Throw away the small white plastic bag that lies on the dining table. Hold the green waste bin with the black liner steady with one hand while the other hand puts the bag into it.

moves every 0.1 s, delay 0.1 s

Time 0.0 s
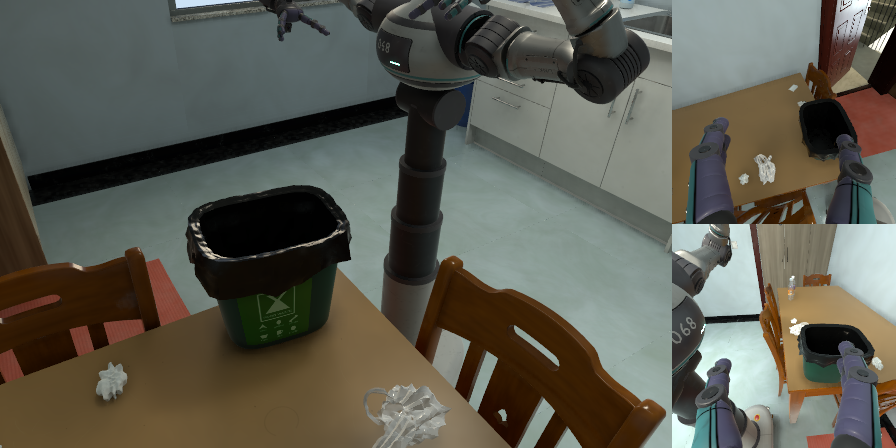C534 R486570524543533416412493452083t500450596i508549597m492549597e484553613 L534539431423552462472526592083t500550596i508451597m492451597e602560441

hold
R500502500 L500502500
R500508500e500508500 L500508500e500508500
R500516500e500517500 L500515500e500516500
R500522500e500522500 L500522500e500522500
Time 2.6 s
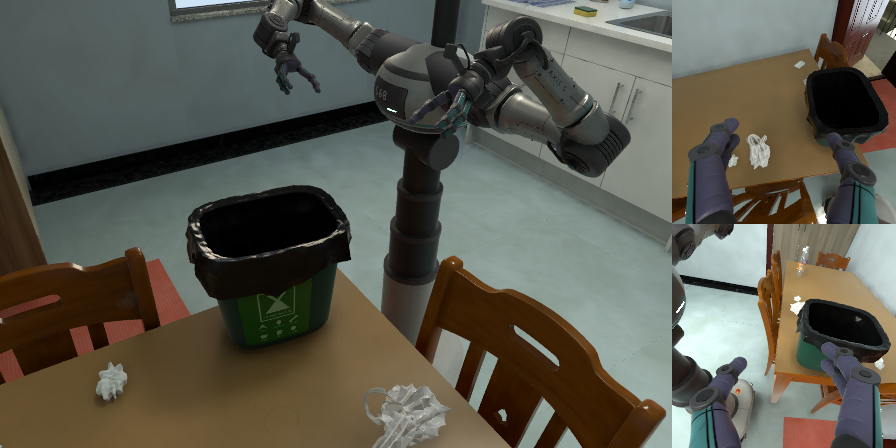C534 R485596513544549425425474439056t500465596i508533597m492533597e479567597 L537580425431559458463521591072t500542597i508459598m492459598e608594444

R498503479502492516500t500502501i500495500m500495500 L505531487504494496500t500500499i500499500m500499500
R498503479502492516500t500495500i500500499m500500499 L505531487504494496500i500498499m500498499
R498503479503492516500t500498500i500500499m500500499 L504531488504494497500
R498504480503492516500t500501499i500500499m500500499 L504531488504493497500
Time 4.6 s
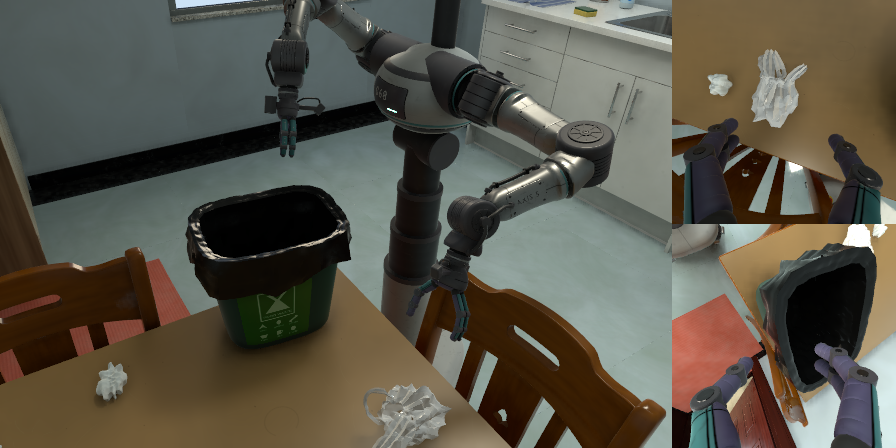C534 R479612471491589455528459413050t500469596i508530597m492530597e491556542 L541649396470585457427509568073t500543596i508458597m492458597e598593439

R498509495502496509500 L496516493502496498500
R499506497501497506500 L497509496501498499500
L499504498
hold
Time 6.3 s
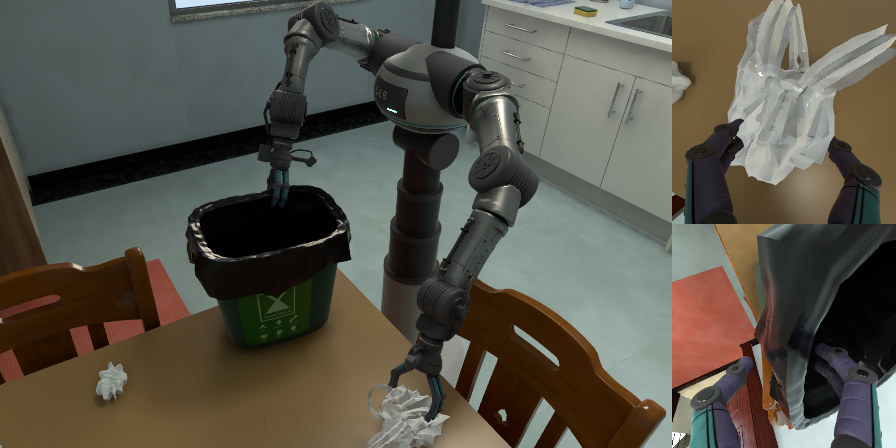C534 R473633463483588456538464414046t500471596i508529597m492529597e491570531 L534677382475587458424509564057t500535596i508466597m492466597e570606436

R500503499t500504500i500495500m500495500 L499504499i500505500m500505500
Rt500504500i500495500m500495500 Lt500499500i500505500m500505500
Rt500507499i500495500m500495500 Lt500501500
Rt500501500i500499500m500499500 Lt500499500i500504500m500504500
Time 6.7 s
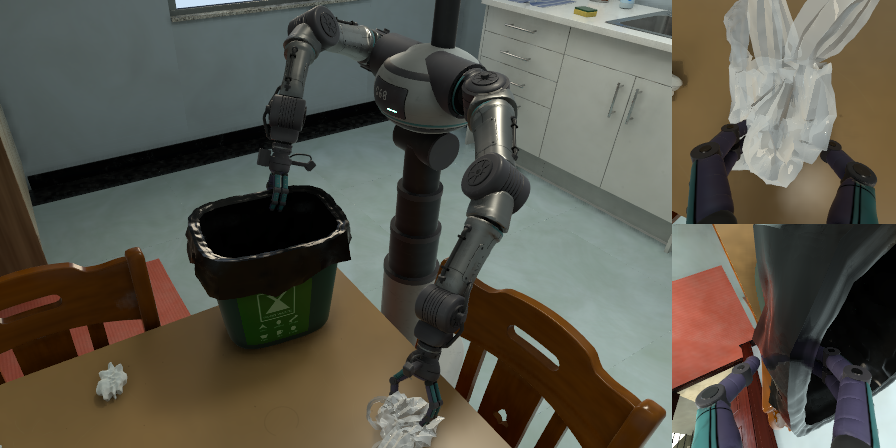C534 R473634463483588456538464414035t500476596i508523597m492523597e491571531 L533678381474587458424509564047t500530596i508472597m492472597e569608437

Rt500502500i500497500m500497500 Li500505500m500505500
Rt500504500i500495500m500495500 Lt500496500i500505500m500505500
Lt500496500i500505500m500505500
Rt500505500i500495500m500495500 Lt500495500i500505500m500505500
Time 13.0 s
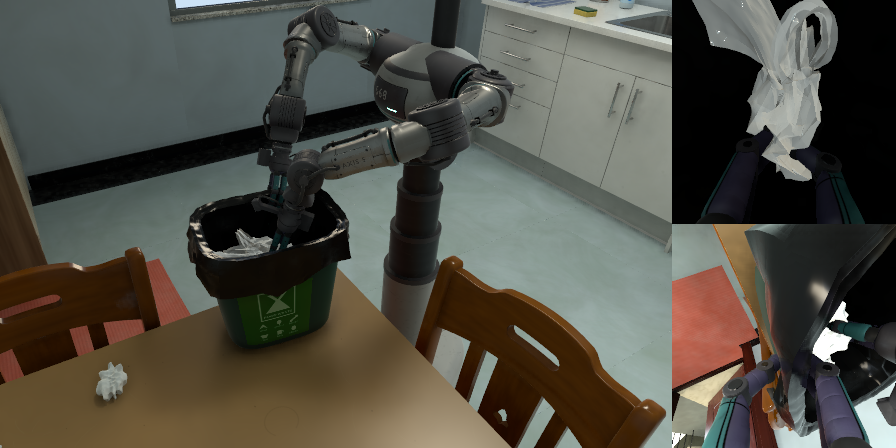C534 R473633463483588456538464414001t500494597i508506599m492506599e491571531 L477648439466594495511509599000t500503596i508501597m492499598e543589444

L500513500t500509499i500486500m500488499
L500506500t500526500i500476500m500476499
Lt500530501i500470500m500476500
Lt500522500m500479499
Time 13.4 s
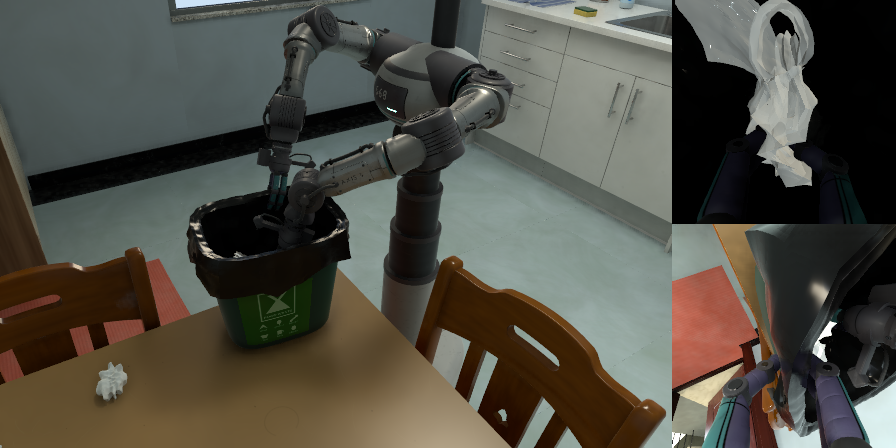C534 R473633463483588456538464414001t500494597i508506599m492506599e491571531 L477654439466594495511509599020t500517596i508486597m492485597e542591445

Lt500509499i500488499
Lm500494499
Lm500498500
hold
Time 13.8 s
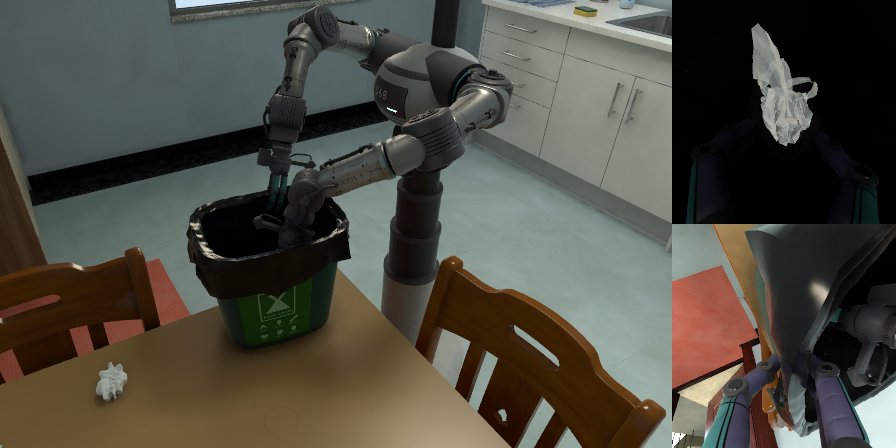C534 R473633463483588456538464414001t500494597i508506599m492506599e491571531 L477654439466594495511509599050t500531596i508470597m492470596e542591445

hold
hold
hold
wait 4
L501492501
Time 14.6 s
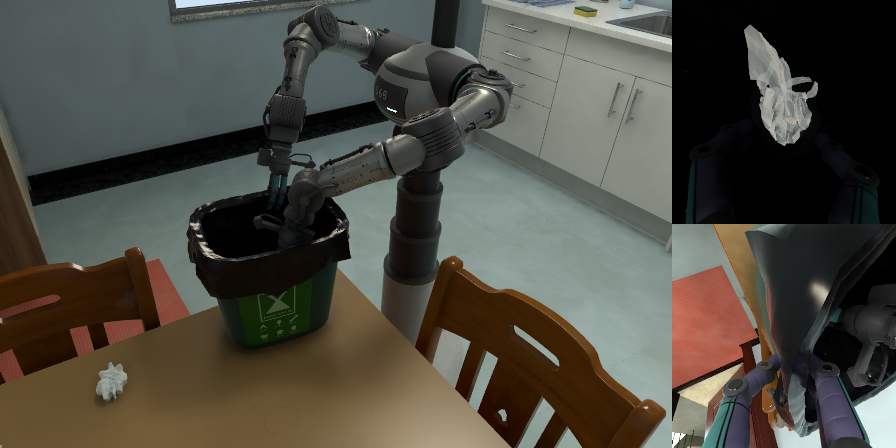C534 R473633463483588456538464414001t500494597i508506599m492506599e491571531 L477654439466594495511509599050t500531596i508470597m492470597e542591445

L503483501
L504471500e510486495
Rt500526482i500477486m500477486 L506459500e513482494
Rt500515491i500488493m500487493 L508452501
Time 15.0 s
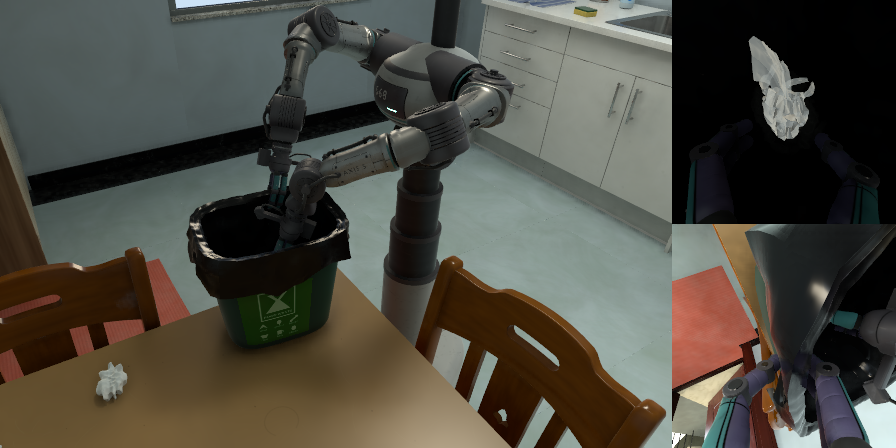C534 R473633463483588456538464414001t500494597i508506599m492506599e491571531 L478644439466594495511509599050t500531596i508470597m492470597e546585443

Rt500493499i500509499m500509499 L509451501
Rt500477500i500524499m500520499 L511451500
Rt500472499i500527498m500527498 L514452499
Ri500521499m500521499 L519455498500500501500
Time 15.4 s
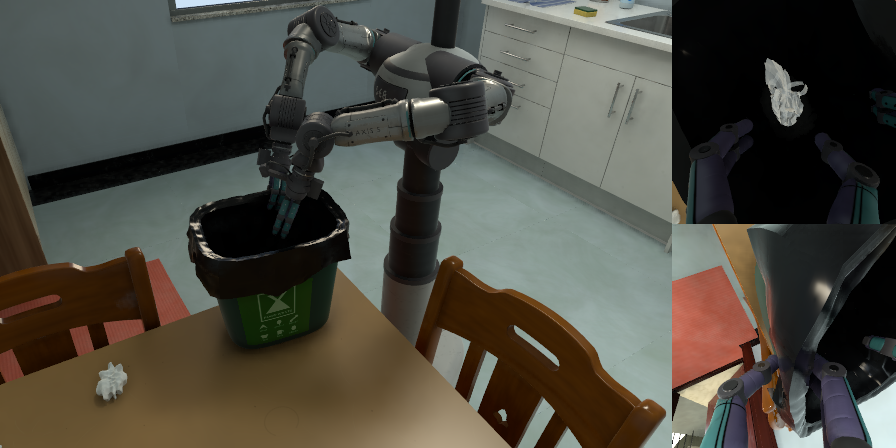C534 R473634463483588456538464414024t500482597i508518598m492517598e491571531 L483623439466594495511509599050t500531596i508470597m492470597e554574442

Rt500490499i500510499m500511499 L523460496501500502500e527488495
L527468494e529494494
R500498501i500501500 L529476494500500501500
R502489505e498492506 L529483494
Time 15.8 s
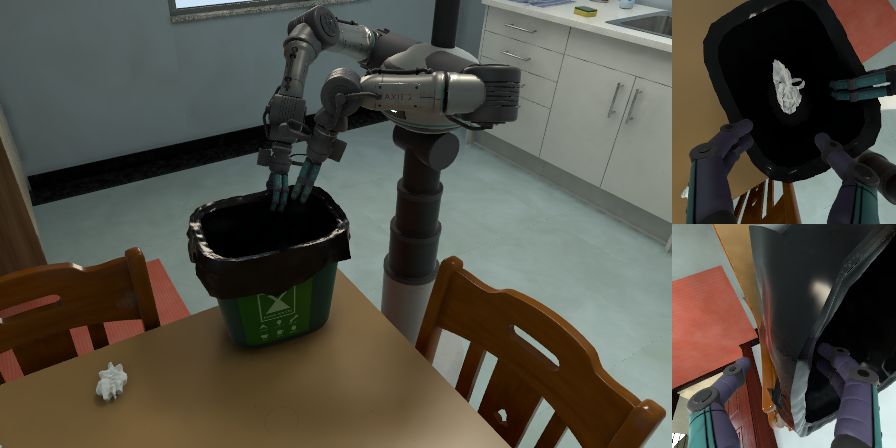C534 R473633463483588456538464414054t500467596i508532597m492532597e491571531 L493607437464593496511509599050t500531596i508470597m492470597e566570440

R506479509e499482511 L527488494500500501500
R510467515 L524493495
R513459520 L521496495
R516459525 L517498496
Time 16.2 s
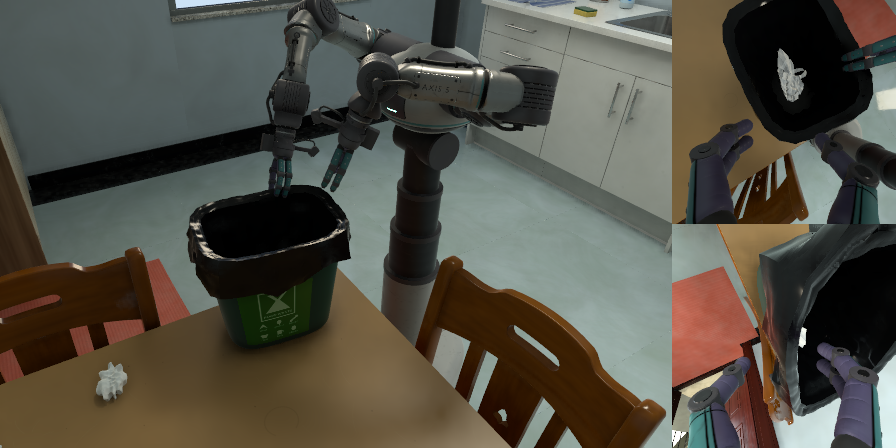C534 R476623468483588456538464415054t500467596i508532597m492532597e492559538 L504603434462593496511509599050t500531596i508470597m492470597e576571439

R516464526 L513498497
R512475521 L509499498
R508485515 L506499499500500501500
R504493508
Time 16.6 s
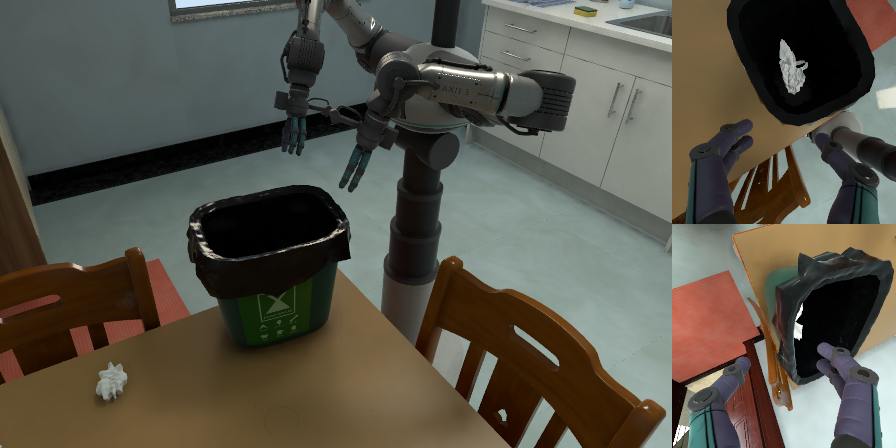C534 R482609478483588456538464415054t500467596i508532597m492532597e496548548 L509602433462592496511509599050t500531596i508470597m492470597e581573438

hold
hold
L500500500
hold
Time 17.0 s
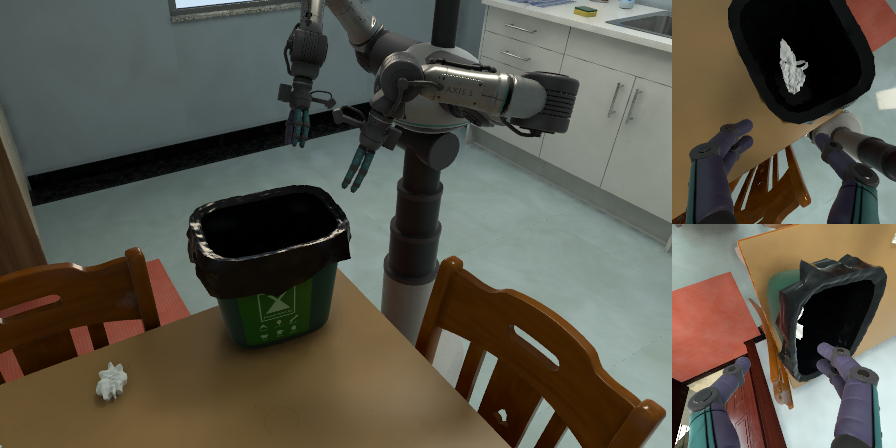C534 R483608479483588456538464415054t500467596i508532597m492532597e496548549 L510602433462592496511509599050t500531596i508470597m492470597e581573438

hold
hold
hold
hold
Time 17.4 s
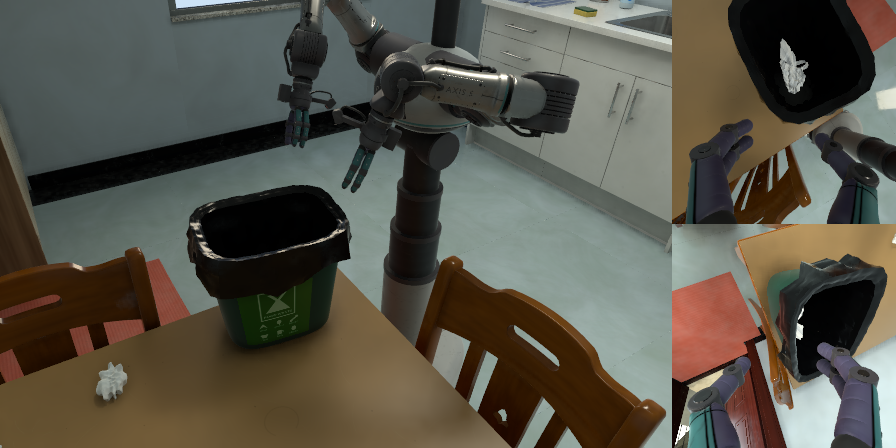C534 R483608479483588456538464415054t500467596i508532597m492532597e496548548 L510602433462592496511509599050t500531596i508470597m492470597e581573438

hold
hold
hold
hold
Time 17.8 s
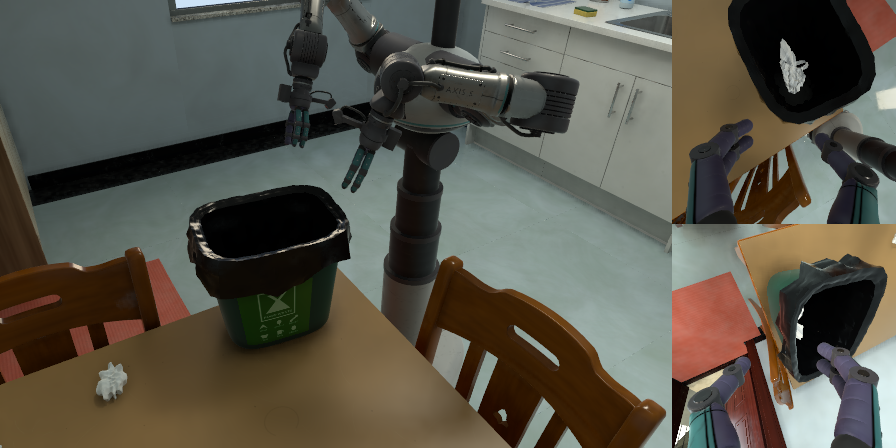C534 R483608479483588456538464415054t500467596i508532597m492532597e496548548 L510602433462592496511509599050t500531596i508470597m492470597e581573438

done
